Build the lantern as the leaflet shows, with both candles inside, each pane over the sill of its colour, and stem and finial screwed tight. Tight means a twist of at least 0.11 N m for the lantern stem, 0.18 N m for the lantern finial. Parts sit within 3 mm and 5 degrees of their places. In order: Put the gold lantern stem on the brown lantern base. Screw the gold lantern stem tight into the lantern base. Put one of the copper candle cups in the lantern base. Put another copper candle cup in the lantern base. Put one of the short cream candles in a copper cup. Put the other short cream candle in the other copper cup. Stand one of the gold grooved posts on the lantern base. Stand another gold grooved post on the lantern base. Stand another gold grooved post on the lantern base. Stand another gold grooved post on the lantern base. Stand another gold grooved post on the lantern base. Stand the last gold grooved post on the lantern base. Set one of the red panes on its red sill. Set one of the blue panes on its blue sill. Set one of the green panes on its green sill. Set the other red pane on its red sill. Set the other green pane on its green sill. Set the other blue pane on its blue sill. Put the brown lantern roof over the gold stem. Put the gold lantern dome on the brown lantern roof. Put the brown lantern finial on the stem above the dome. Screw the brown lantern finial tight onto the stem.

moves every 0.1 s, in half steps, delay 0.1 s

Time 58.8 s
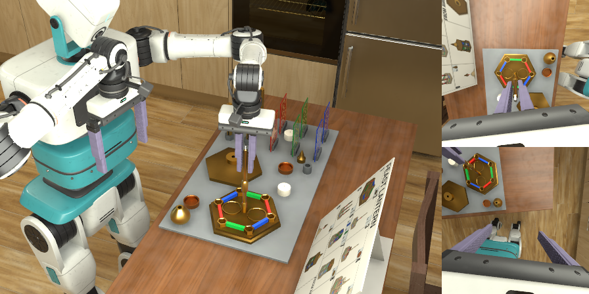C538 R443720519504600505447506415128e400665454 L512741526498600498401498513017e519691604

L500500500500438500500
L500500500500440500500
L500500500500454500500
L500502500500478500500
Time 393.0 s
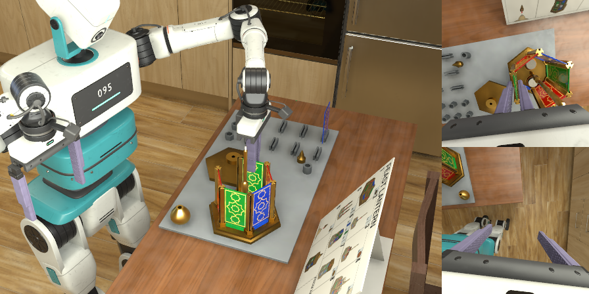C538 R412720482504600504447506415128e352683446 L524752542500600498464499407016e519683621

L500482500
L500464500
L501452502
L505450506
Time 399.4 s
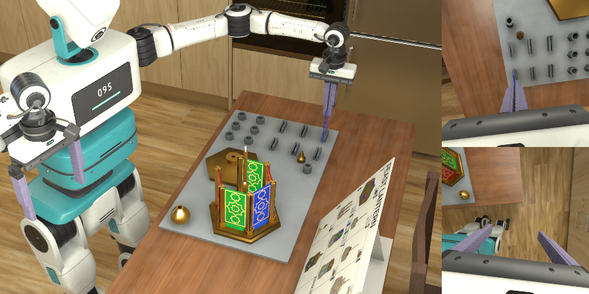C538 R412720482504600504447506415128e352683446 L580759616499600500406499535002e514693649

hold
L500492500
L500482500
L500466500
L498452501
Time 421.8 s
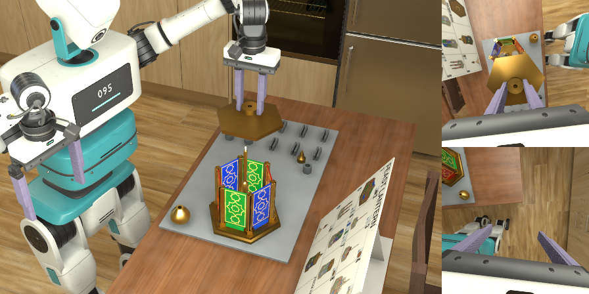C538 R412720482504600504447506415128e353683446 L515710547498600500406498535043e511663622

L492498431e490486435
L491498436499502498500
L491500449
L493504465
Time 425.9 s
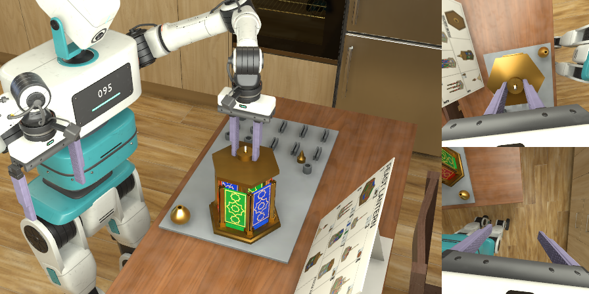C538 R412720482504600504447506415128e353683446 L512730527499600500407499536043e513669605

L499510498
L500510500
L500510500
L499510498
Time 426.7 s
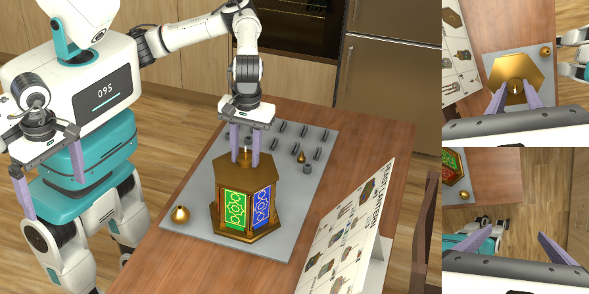C538 R412720482504600504447506415128e353683446 L512735527499600500407499536043e514670605

hold
hold
L499500498
L500502500
L500504500
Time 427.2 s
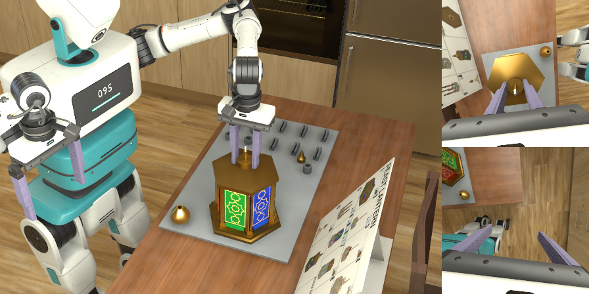C538 R412720482504600504447506415128e353683446 L512736527499600500407499536043e514670605

L500506500
L500504500
L501504502
L500504503
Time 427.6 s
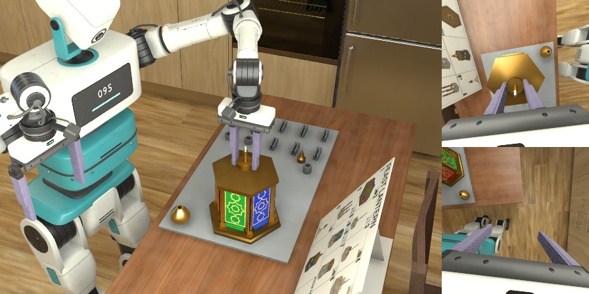C538 R412720482504600504447506415128e353683446 L512737527498600500407499536043e514671605

L498504501
L500504500
L500504500
L500504500
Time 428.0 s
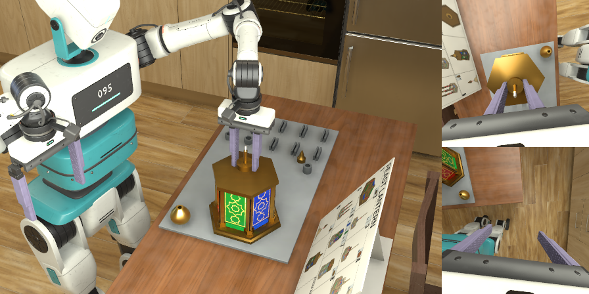C538 R412720482504600505447506415128e353683446 L512738527498600500407499536043e514672606

L500504500
L500504500
L502504499
L500506500
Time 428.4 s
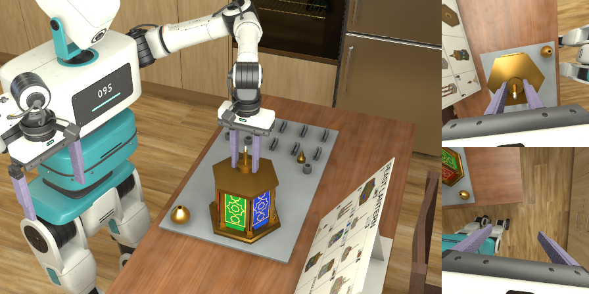C538 R412720482504600504447506415128e353683446 L512739527499600499407499536043e515672606

L500508500
L500500500
hold
hold
hold
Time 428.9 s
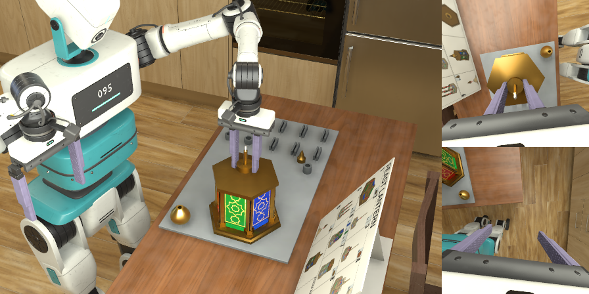C538 R412720482504600505447506415128e353683446 L512739527499600499407499536043e515672605

hold
hold
hold
L500502500
hold
L500504500
L500506500
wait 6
L500504500
L501504502500500500525
L501502502
L500500500
hold
hold
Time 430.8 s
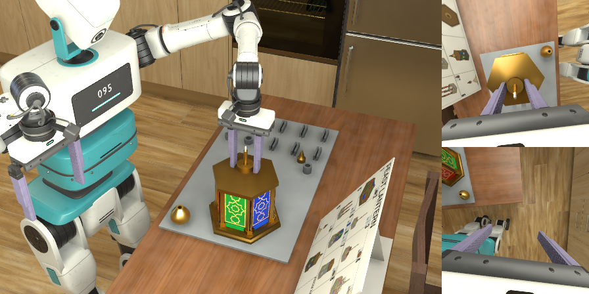C538 R412720482504600505447506415128e353683446 L512739527498600499407499536062e515672606

hold
L500498500
L500496500
L500490500
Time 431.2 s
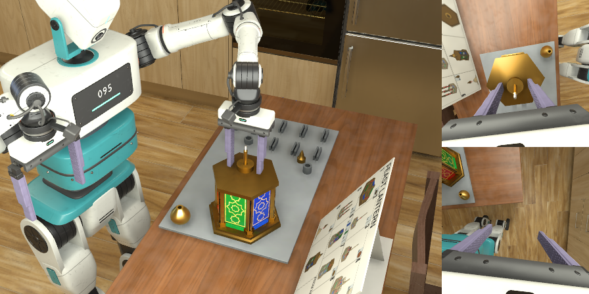C538 R412720482504600505447506415128e353683446 L512739527499600499407499536068e515672606

L499484496
L493482488
L487484477
L478488462
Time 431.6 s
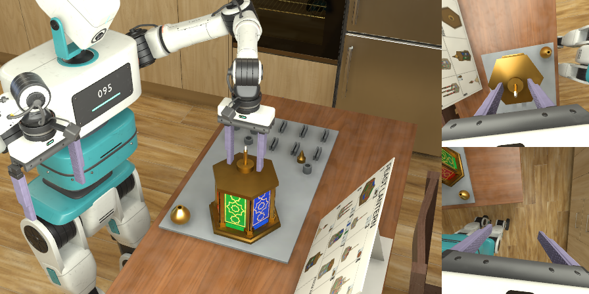C538 R412720482504600504447506415128e353683446 L511736526498600499407499536068e514671604

L469494453
L459498456
L453498468500502500500
L448500485500508500500
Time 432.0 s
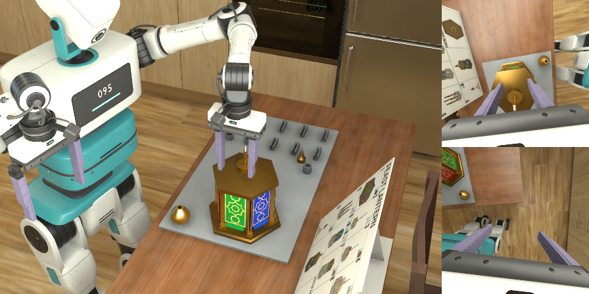C538 R412720482504600504447506415128e353683446 L504734517498600500407499536068e511670595

L446504499500516500500
L446504506500524500500
L449504509498532501500
L450506511498534501500e498494501
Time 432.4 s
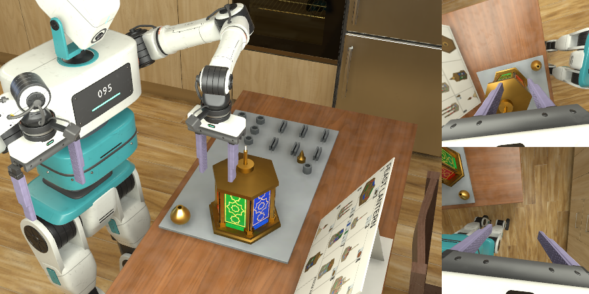C538 R412720482504600504447506415128e353683446 L492735516499600500412499547068e510669592

L450510511501534502500
L450514511501534502500
L451520512500534500500
L457526516500534500500
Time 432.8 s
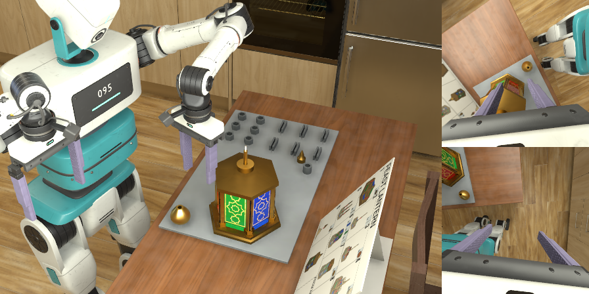C538 R412720482504600505447506415128e353683446 L481737520499600500427499568068e510669592

L462532517501534502500
L468536517501534502500
L473540518498530501500
L478546517498522501500
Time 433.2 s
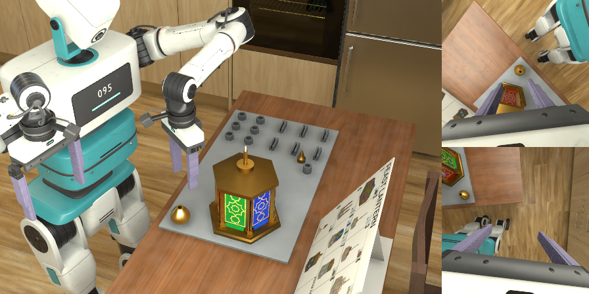C538 R412720482504600505447506415128e352683446 L472744525499600501448499585068e511672591

L484554515501514502500
L489564509
L494568502e504526489
L496558501
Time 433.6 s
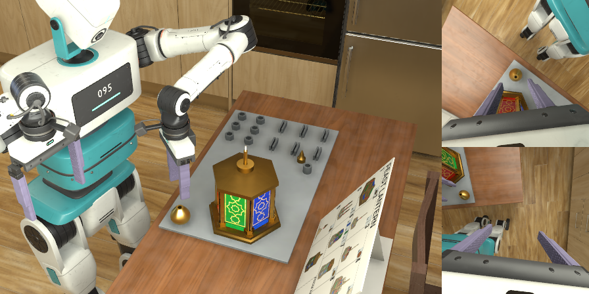C538 R412720482504600505447506415128e352683446 L468756528498600501458498591068e513678591

L498544501
L500528500
L500516500
L499508498
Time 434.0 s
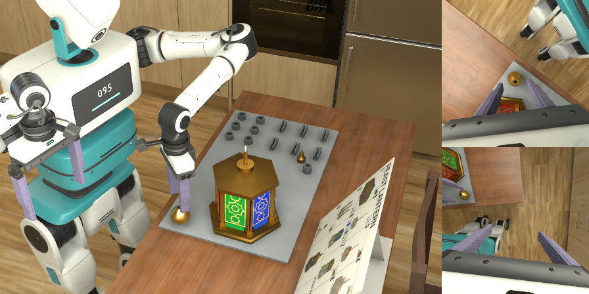C538 R412720482504600504447506415128e352683446 L468766528498600501458498591068e513682589

hold
hold
L501506502
L501514502
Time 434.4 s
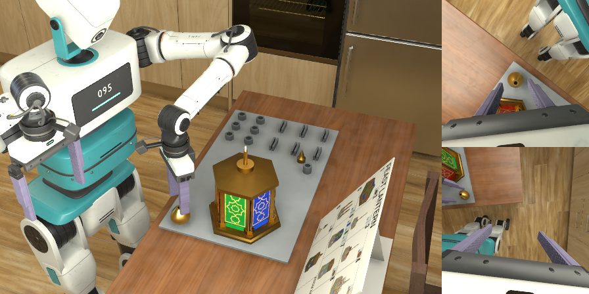C538 R412720482504600504447506415128e352683446 L468767528498600501458498591068e513682588

L501524502
L501532502
L498534501
L497534500
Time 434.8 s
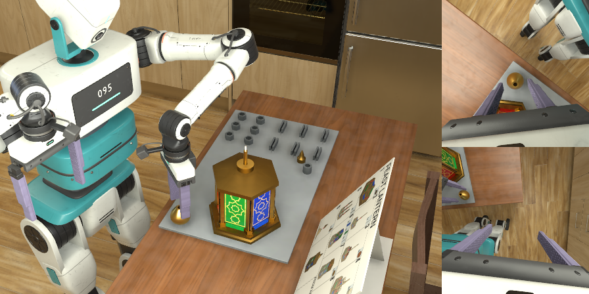C538 R412720482504600504447506415128e352683446 L468772528498600501458498591068e513685588

L498534501
L501532502
L500524500
L500514500
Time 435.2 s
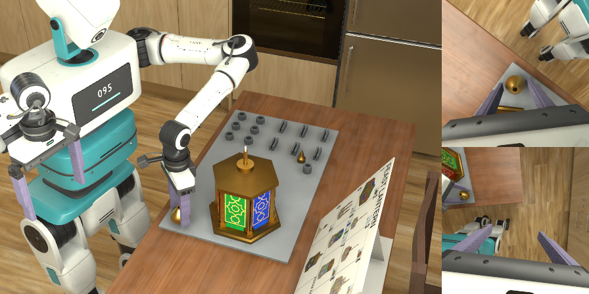C538 R412720482504600504447506415128e352683446 L468779529498600501458498591068e514689587

L500506500
hold
L500500500
hold
L500500500500500500494
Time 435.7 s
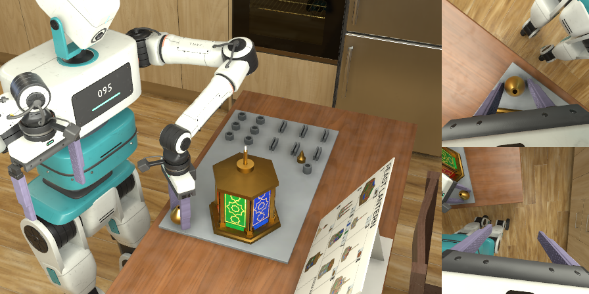C538 R412720482504600504447506415128e352683446 L468781529498600501458498591068e514690586

hold
hold
hold
L500500500500500500494
hold
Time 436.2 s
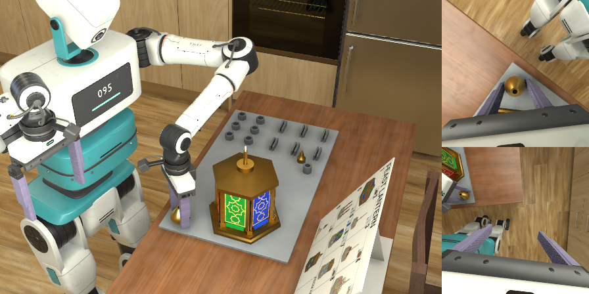C538 R412720482504600504447506415128e352683446 L468781529498600501458498591062e514690586

L500500500500500500494
hold
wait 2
L500492500500500500494
L500480500
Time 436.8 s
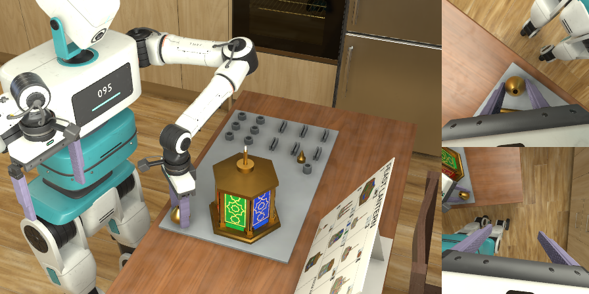C538 R412720482504600504447506415128e352683446 L468781529498600501458498591054e514690586

L500464500
L500448500
L500434500
L501426502e494456512
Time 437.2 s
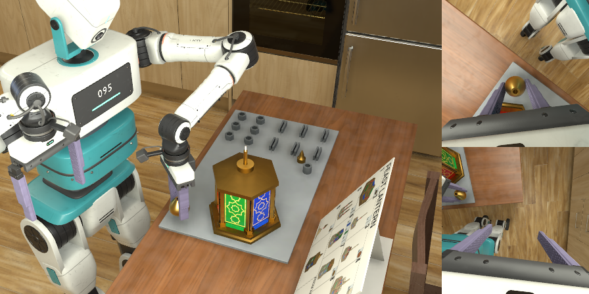C538 R412720482504600505447506415128e352683446 L467774529498600501458499591054e514687588

L500422500
L500422497
L506422498
L510424500
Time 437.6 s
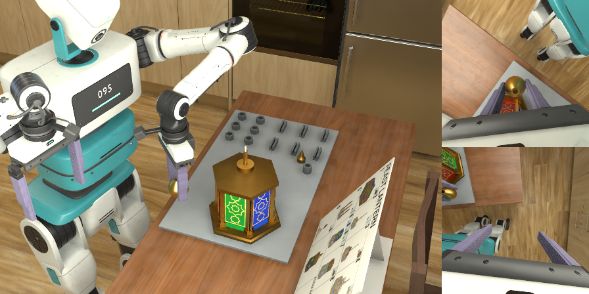C538 R412720482504600505447506415128e353683446 L468755528498600501458498591054e512678591

L516428501500490500500
L521432501500480500500
L528438501502474499500
L536444500502468499500e492468519
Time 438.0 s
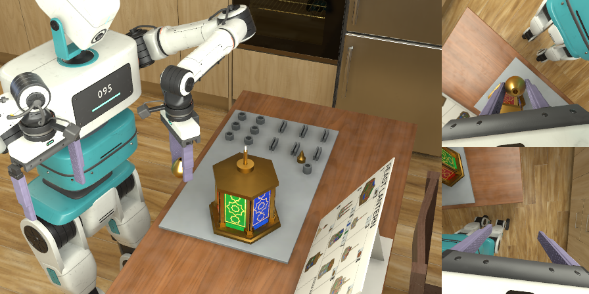C538 R412720482504600505447506415128e353683446 L471741528498600500451499587054e511671595

L543448500500466500500
L548450500500466500500
L548452500500466500500
L548452500500466500500
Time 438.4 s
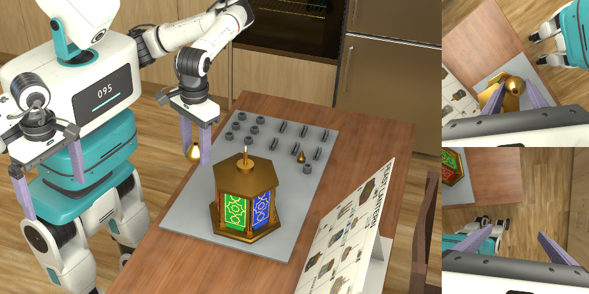C538 R412720482504600504447506415128e353683446 L482727527498600500428498570054e510665599

L552456502500466497500
L557462502500466497500
L562474502500466500500
L565486503500468500500
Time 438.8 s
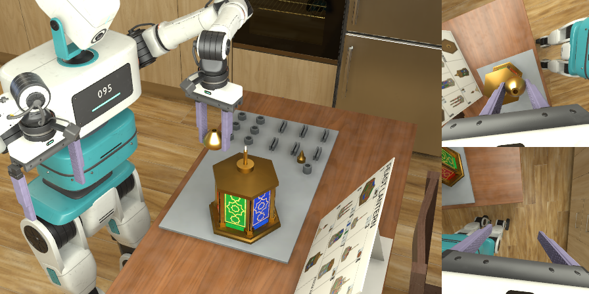C538 R412720482504600504447506415128e353683446 L492719526498600500414498552054e509662602

L564494504502478499500
L558498503500490497500
L548502503
L536504505
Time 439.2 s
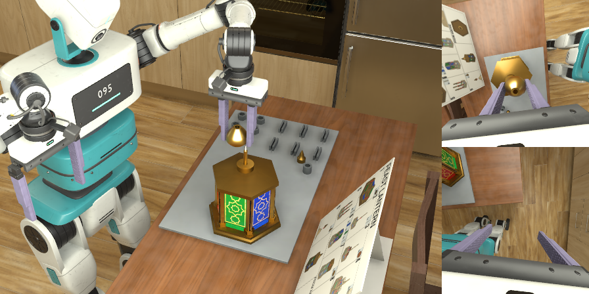C538 R412720482504600504447506415128e353683446 L508717526498600500407498536054e510663603

L521508504500500500500
L508512501
hold
L498504501
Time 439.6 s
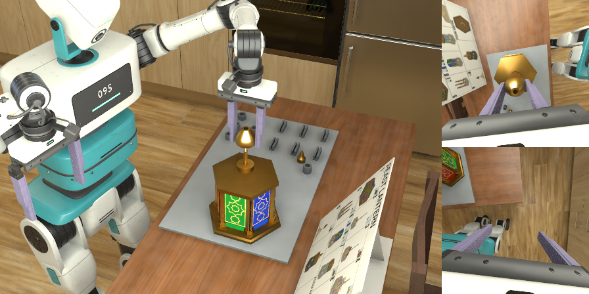C538 R412720482504600504447506415128e353683446 L512719527498600500407498536054e511665603

L498500501
hold
L500500500
L500504500
L500508500e500496503
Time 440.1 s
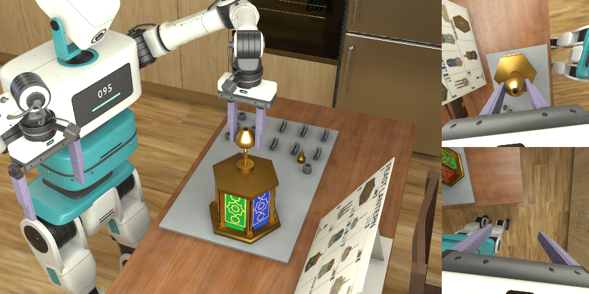C538 R412720482504600505447506415128e353683446 L512719527498600500407498536054e511665604

L500510500
L500510500
L500512500
L500512500
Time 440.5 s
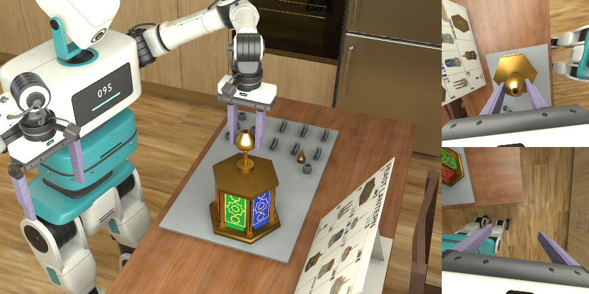C538 R412720482504600504447506415128e352683446 L512721527498600500407498536054e511665604

L502510499
L502510499
L500512500
L500512500
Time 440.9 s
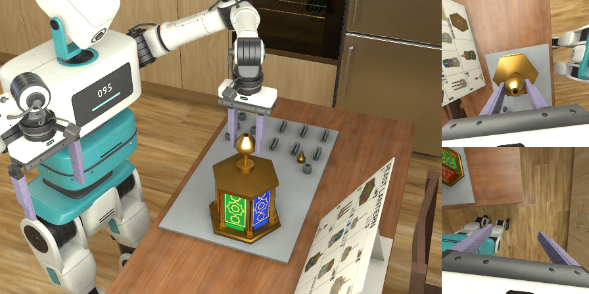C538 R412720482504600504447506415128e352683446 L512724527498600500407498536054e512666604

L500510500
L500510500
L500510500
L500510500
